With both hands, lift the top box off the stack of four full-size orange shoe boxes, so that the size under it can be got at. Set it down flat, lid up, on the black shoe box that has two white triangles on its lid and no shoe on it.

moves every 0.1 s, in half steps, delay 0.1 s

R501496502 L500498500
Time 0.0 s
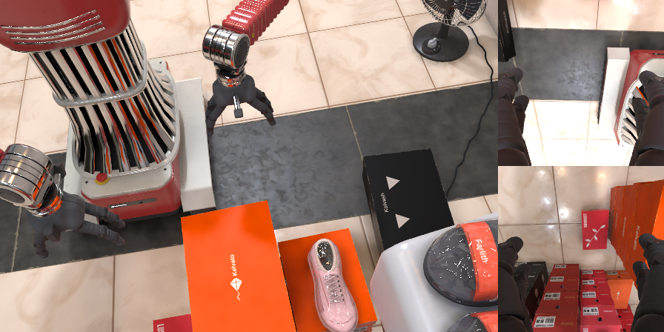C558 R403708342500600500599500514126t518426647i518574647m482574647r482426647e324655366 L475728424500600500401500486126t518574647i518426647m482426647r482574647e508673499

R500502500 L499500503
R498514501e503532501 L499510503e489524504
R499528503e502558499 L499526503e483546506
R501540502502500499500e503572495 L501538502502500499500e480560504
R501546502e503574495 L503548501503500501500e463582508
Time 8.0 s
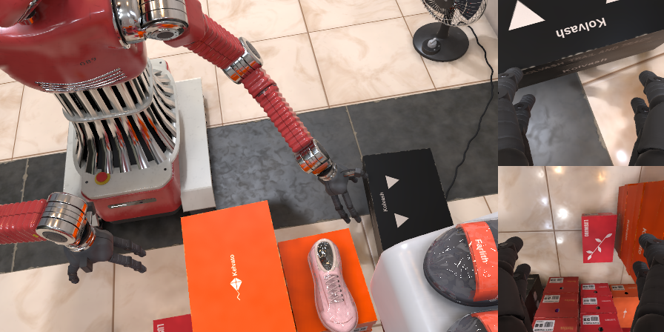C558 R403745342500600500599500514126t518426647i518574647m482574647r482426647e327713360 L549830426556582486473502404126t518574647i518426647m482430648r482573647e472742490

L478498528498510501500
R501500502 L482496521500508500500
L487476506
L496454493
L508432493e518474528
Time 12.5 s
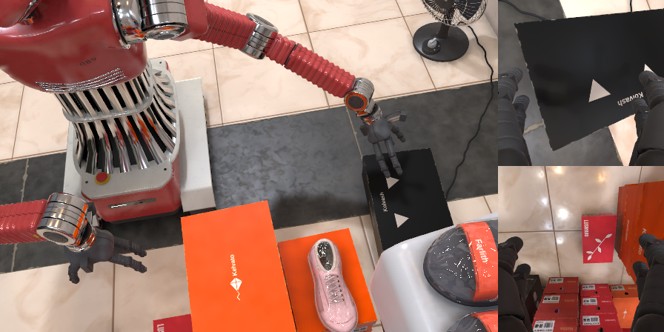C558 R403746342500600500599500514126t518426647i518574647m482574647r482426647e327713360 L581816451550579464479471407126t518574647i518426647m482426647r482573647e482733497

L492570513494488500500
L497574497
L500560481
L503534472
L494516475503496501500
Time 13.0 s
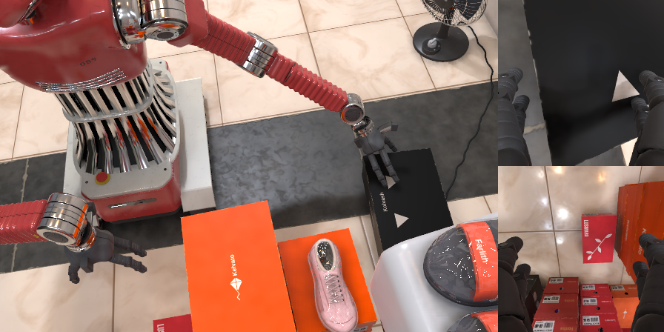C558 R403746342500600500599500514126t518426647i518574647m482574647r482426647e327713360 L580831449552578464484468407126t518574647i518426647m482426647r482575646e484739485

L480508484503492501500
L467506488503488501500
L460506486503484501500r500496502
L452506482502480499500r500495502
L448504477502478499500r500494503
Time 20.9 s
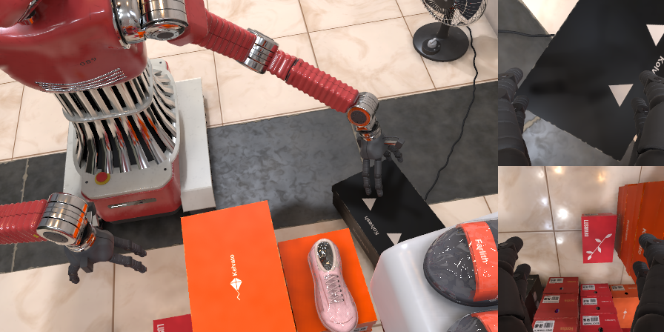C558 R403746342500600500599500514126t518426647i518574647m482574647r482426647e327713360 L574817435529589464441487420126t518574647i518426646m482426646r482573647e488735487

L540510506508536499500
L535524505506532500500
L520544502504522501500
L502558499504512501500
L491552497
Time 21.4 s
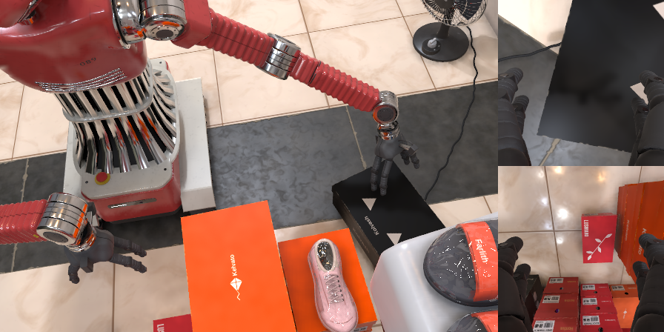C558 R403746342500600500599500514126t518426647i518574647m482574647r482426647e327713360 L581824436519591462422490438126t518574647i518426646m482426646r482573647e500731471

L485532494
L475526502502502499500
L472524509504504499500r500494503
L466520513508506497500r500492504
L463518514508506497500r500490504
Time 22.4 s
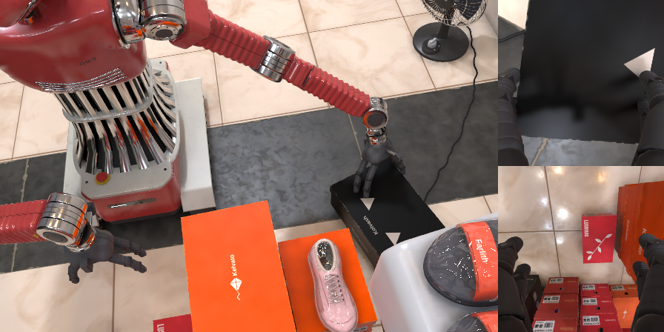C558 R403746342500600500599500514126t518426647i518574647m482574647r482426647e327713360 L568829438512592462418488444126t518574647i518423645m482416642r482581643e492734481

L425524523509506501500i500504502m500516507r500481507
L425524521i500506503m500519508r500479508
L425524516506500500500i500508504m500521509r500478508
L423524515506494500500i500510505m500522509r500476509
L422524511506488498500i500512505m500523509r500475509
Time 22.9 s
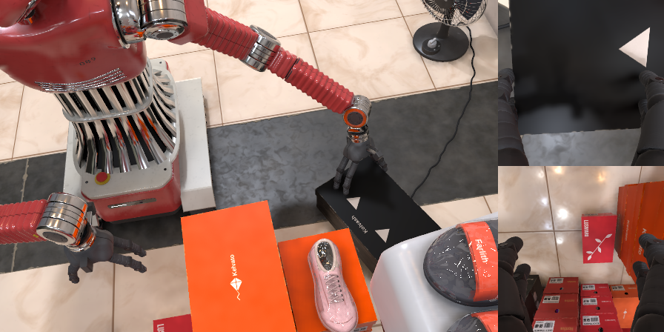C558 R403746342500600500599500514126t518426647i518574647m482574647r482426647e327713360 L554829441509593465417487445126t518574647i518419644m482417642r482581643e482736492

L418524508506484498500i500513505m500525509r500473509
L418524506504482499500i500514505m500526509r500471509e432512535
L419524504504480499500i500514505m500527509r500469510
L420522501504480499500i500515505m500528509r500467510
L422522499504480499500i500515505m500528509r500465510
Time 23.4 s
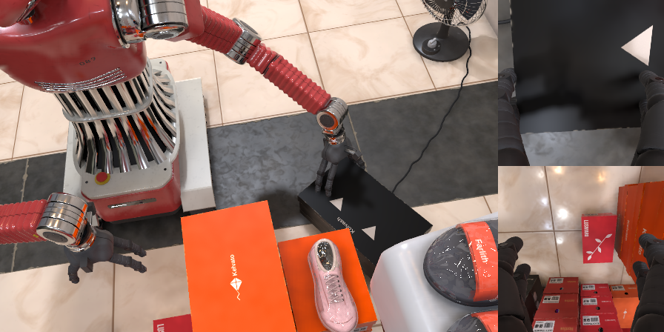C558 R403746342500600500599500514126t518426647i518574647m482574647r482426647e327713360 L539830441514593467427487432126t518574647i518422645m482420644r482582643e467738501

L425522497503478497500i500515505m500529509r500463510
L427522495504478499500i500516505m500530509r500461510
L432522493504480499500i500516506m500530509r500459511
L438522491504480499500i500516506m500531509r500458511
L444522491504482499500i500517506m500532509r500456510
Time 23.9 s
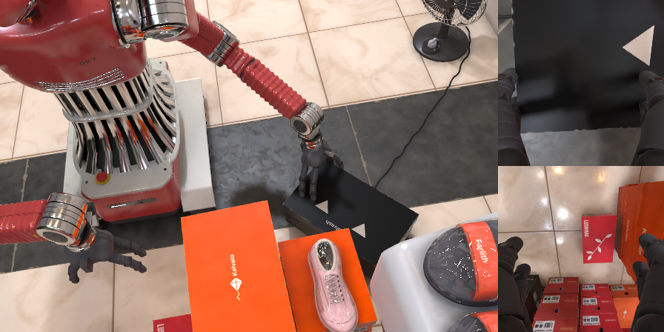C558 R403746342500600500599500514126t518426647i518574647m482574647r482426647e327713360 L525830439519593470440487421126t518574647i518423645m482422644r482582643e452742501

L449522492504484499500r500455510
L455522492506486498500i500518506m500533509r500453510
L465522495m500534510r500452510
Li500519506m500534510r500451510
L480522498m500534509r500450509
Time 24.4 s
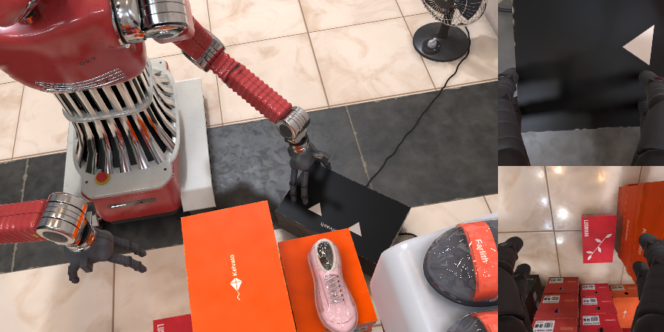C558 R403746342500600500599500514126t518426647i518574647m482574647r482426647e327713360 L519829438521593472447487416126t518574647i518425646m482424645r482580644e446743500

Lr500450509
L483518499i500518505m500535508
L487498506r500450509
L492476513i500518505m500535508
L493458511505496496500
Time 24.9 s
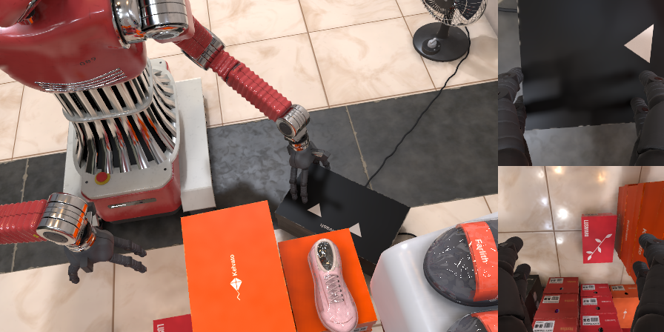C558 R403746342500600500599500514126t518426647i518574647m482574647r482426647e327713360 L519826439520594472447486417125t518574647i518433649m482434649r482564650e446742502

L505446503i500509502m500524504r500468503
L534444487504494494500i500503501m500517503r500484501
L563450475504492492500i500490497m500508501r500515499
L585470463503488489500i500486496m500502500r500534496
L596490464504482486500i500487496m500483496r500535494e554524446
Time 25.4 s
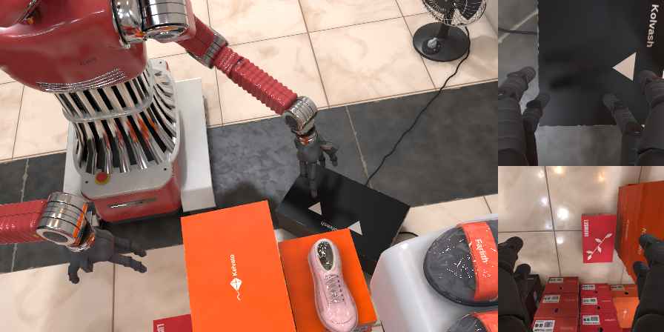C558 R403746342500600500599500514126t518426647i518574647m482574647r482426647e327713360 L530816435526593475451490413124t518574647i518434649m482452653r482550653e451743499

L595498462505478484500m500477495r500524494
L595498462504474482500m500479494
L596498460503470478500
L594498460505470477500
L596498460506472479500
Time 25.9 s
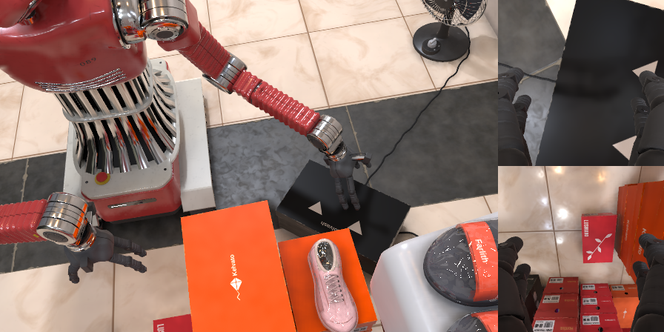C558 R403746342500600500599500514126t518426647i518574647m482574647r482426647e327713360 L556816425545588487472500404126t518574647i518427647m482427647r482574647e463750478

L596498460504474480500e553504411
L594498460503478484500m500499500
L596500460504484486500
L593506463501490491500
L584516468501496496500
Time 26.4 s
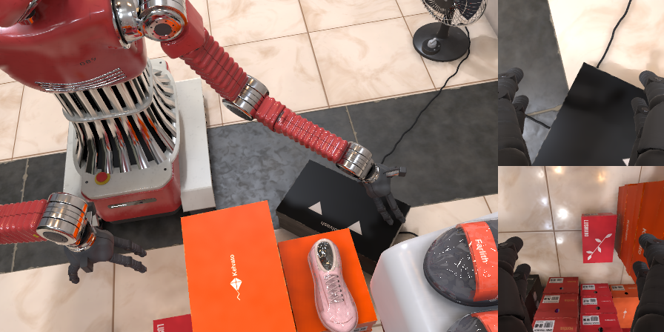C558 R403746342500600500599500514126t518426647i518574647m482574647r482426647e327713360 L582817414557582498489506401126t518574647i518427647m482426647r482574647e480747455

L558534479
L532554487
L508556497
L494544502
L488526508501500502500
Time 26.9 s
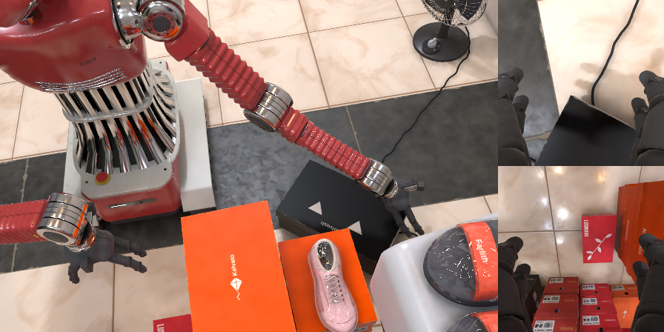C558 R403746342500600500599500514126t518426647i518574647m482574647r482426647e327713360 L590829411558582499489506401126t518574647i518427647m482426647r482574647e492739441

L489510510501498504500
L486506515502498506500
L483508518503500508500
L477510520503500509500r500497501
L476512523506500511500r500495502
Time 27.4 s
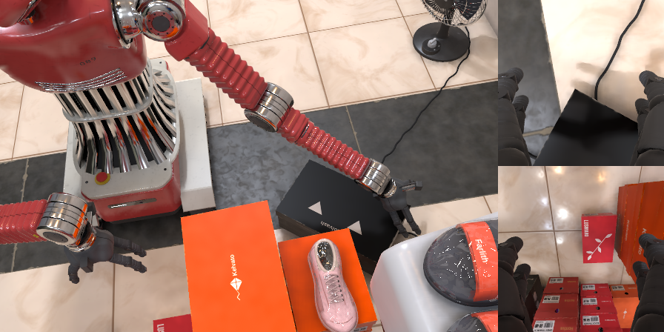C558 R403746342500600500599500514126t518426647i518574647m482574647r482426647e327713360 L588830413554584500492505400126t518574647i518427647m482426647r482579645e491739442

L478512518r500493502
Lr500492503
L487510511r500491504
Lr500491504
hold
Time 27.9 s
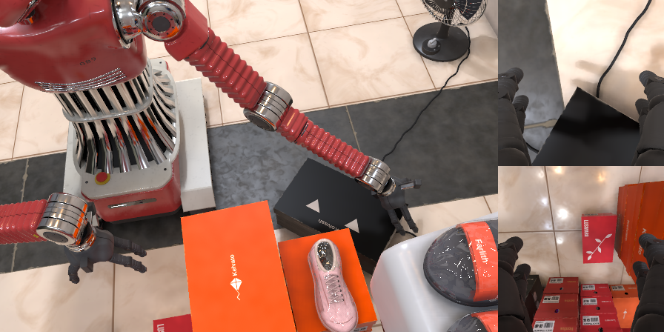C558 R403746342500600500599500514126t518426647i518574647m482574647r482426647e327713360 L587831415552586502494505400126t518574647i518427647m482426647r482578645e491740443

Lr500490504
Lr500489505
L487510511505506503500r500488505
L484512514506506504500r500488505
L482514516506506504500r500487505
L481514519506506504500
L479514520506506504500r500487505
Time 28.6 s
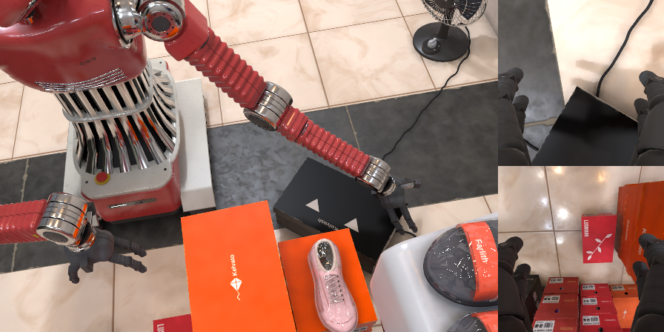C558 R403746342500600500599500514126t518426647i518574647m482574647r482426647e327713360 L587831415550587502494505400126t518574647i518427647m482426647r482577645e491740443

L478514518506506504500r500486505
L478514518
L478514518507506502500r500486505
L478514518
L503498497500500500500r500486505
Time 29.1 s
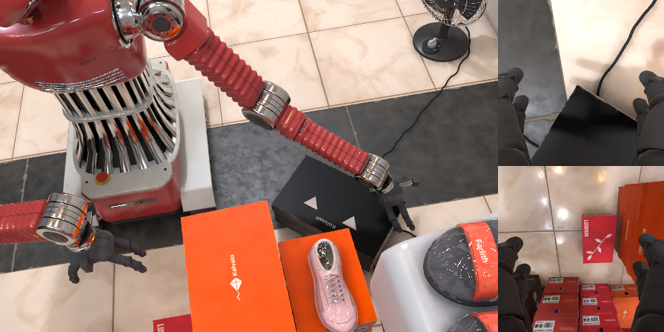C558 R403746342500600500599500514126t518426647i518574647m482574647r482426647e327713360 L585831417548588502495505400126t518574647i518427647m482426647r482575646e489741445

hold
hold
Lr500503499
Lr500505499
L497498503r500507498
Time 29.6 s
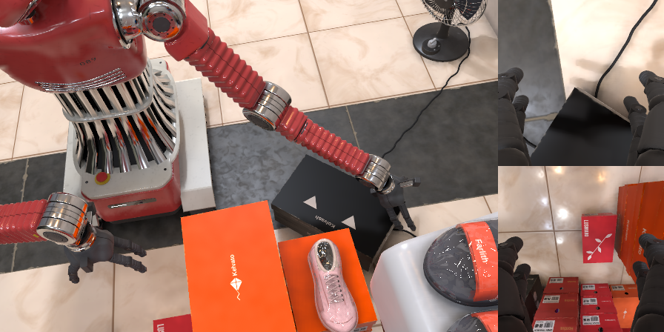C558 R403746342500600500599500514126t518426647i518574647m482574647r482426647e327713360 L585831416548588502496505400126t518574647i518427647m482426647r482566649e490740444

Lr500506498
L502496506500500500500r500505498
L513494515500494500500r500504498
L522492529500488500500
L521492539501484502500
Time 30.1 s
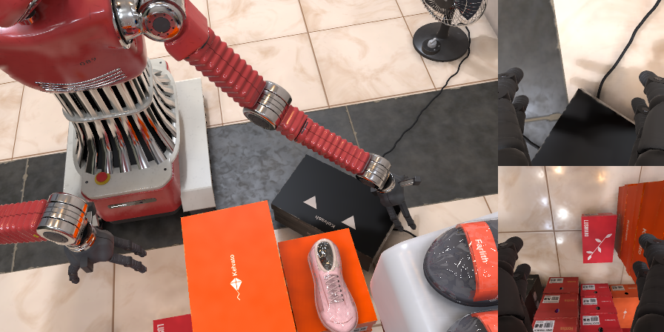C558 R403746342500600500599500514126t518426647i518574647m482574647r482426647e327713360 L587830419548588504499505400126t518574647i518427647m482426647r482574647e493739444

L513500546501484502500r500499500
L506504542501486502500
L497508535501490502500
L490504520500494500500
L482506515r500499501
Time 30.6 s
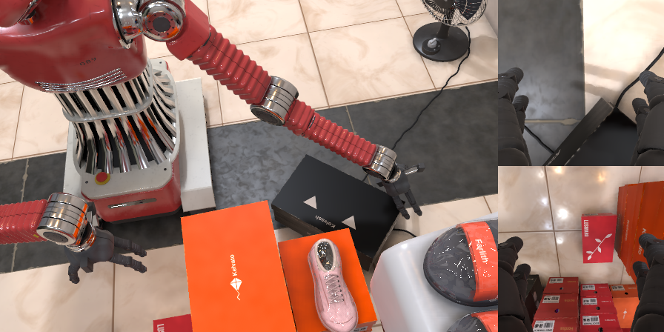C558 R403746342500600500599500514126t518426647i518574647m482574647r482426647e327713360 L589831428546588510511505401126t518574647i518427647m482426647r482576645e495738445

L475506514503498501500r500496502
L467510515r500494503
L460512520503502503500r500491505
L456514521503502503500r500489505
L456514519r500487506
